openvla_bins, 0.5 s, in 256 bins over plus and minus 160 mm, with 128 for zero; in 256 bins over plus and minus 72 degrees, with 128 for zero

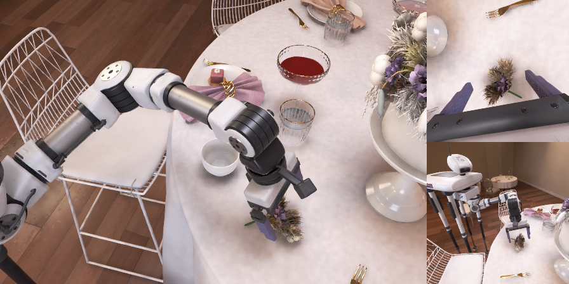R 140 132 741, 35 67 66, -54 72 -44, 110. Camera 715, 1 -66 -75

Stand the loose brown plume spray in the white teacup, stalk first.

138 145 145 128 128 128 255
